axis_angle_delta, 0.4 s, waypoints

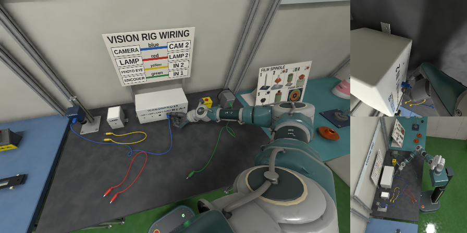R 569 -236 51, 69 73 0, 3 -3 -100, 3, tips 19 34 125, 16 59 126, 7 45 62, -10 43 56, -22 42 51. Base. Camera 121 -42 631, 57 -30 -77, -47 -88 0

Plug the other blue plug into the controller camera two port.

position: 0.0 0.0 0.0; gripper: 1.0; thumb: -0.3 -0.5 0.0; index: -0.1 0.6 -0.1; middle: 0.0 -0.2 0.5; ring: 0.0 -0.2 0.4; little: 0.0 -0.2 0.3
base: 0.0 0.0 0.0
